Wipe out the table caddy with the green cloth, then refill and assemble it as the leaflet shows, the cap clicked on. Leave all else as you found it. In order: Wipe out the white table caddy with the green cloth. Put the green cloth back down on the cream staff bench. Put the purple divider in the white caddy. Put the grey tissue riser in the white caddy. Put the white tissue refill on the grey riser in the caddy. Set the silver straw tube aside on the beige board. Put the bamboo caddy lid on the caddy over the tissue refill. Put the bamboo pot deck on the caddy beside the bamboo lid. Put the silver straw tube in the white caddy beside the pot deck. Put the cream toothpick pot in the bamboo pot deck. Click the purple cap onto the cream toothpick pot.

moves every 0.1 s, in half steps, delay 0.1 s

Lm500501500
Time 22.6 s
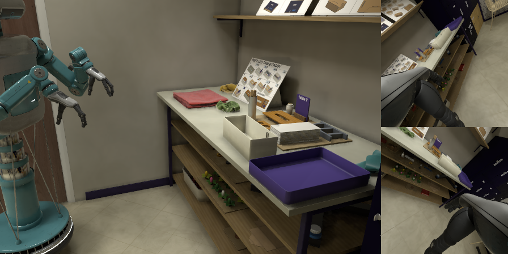C520 R373610556500600500598500482096t515488623i521606624m504606625e307591507 L379602648500600500402500518096t515512623i521394624m504394625e334604700

R491490493500496500500 L506500515500504500500t500494501i500506501m500506500e498490527
R477474481500488500500 L513500538500510500500t500489501i500511501m500512500e490470566
R460456471500480500500 L518502566500516500500t500489501i500512501m500512500e475446609
R448442461500474500500 L522502588500522500500t500487500i500512500m500512500e458428631
R441434455500470500500 L523504601498526501500t500495501i500503500m500501500e438430620
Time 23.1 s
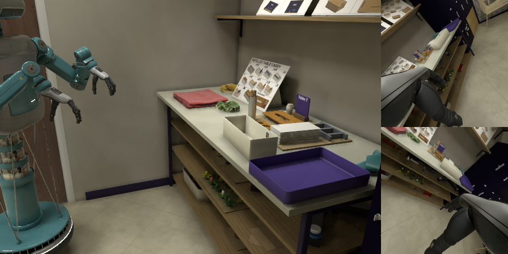C520 R367603551500600500600500492096t515488623i521606624m504606625e304588502 L382602658500600500404500526080t515501624i521406626m504406625e332598713

R438432452501468502500 L520502604498528501500t500482500i500510500m500505500e428442596
R437432450501468502500 L512502605500528500500t500497500i500502500m500504500e425452575
R437432450501468502500 L504502606500528500500t500490500i500507500e426462558
R437430450501468502500 L497502607500528500500t501479497i500515499m500511499e429476539
R438430452501468502500 L489504608500528500500t500504500i500499500m500501500e438492523
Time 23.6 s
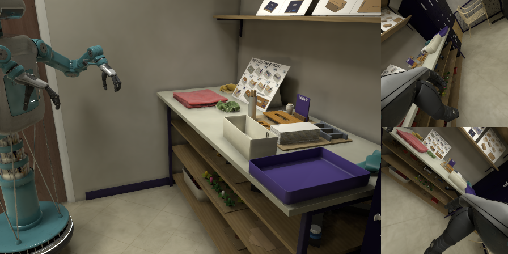C520 R351586539500600500598500520096t515488623i521606624m504606625e286573486 L385603685500600500413500550059t515488625i521415626m504413625e314583736

R441432455500468500500e409428476 L483504604502526499500i500494500
R445436460500470500500e441478493 L476504596502524499500t499516500
R450444462501474502500 L472504591503524501500
R458456465501480502500 L464506592503526501500m500499500
R468468474499484503500 L456508595501526502500
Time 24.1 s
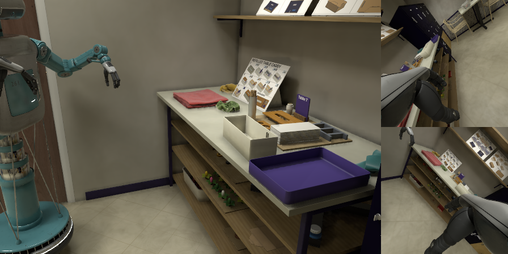C520 R337570528501600500589499545096t515488623i521606624m504606625e268562482 L380604711501600500427501568065t515493624i521413626m504413625e300584740

R484484487 L451508593501526502500
R496494495 L451506582501524502500
L460506566503520503500
L471504546503514503500
L485504521
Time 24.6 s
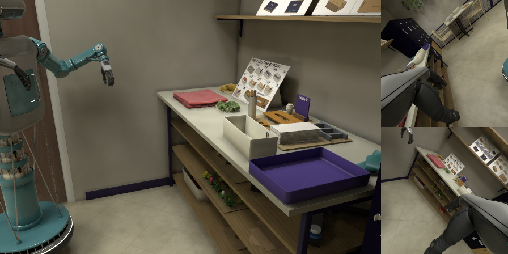C520 R334566526500600500587500550096t515488623i521606624m504606625e268564482 L368605731501600500442501582066t515494624i521413626m504413625e294584740

L496502506
hold
hold
L500500500500500500500
B502500500
B507500500
